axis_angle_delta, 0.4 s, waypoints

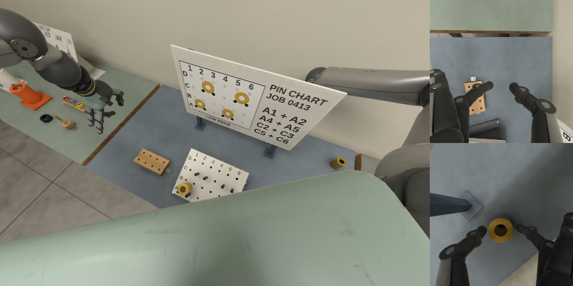R 468 -383 871, -6 25 -96, 97 24 0, 52, tips 0 -36 145, 23 102 129, 0 34 146, -23 102 129. L 579 281 1082, 36 3 -93, 67 -70 23, 28, tips 0 23 145, 23 -99 132, 0 -22 146, -23 -103 129. Base. Camera 120 -14 1510, 48 -10 -87, -20 -98 0

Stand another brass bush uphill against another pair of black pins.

right position: 0.0 0.0 -0.2; rotation: -0.10 -1.00 0.02 0.1; gripper: 2.5; thumb: 0.0 1.6 -0.3; index: 0.0 -0.3 0.2; middle: 0.0 -2.3 -0.5; ring: 0.0 -0.2 0.2
left position: 0.0 0.0 0.0; rotation: -0.93 -0.37 -0.04 0.1; gripper: 2.8; thumb: 0.0 0.1 0.0; index: 0.0 -0.4 -0.4; middle: 0.0 -0.1 0.0; ring: 0.0 0.0 0.0
base: 0.0 0.0 0.0
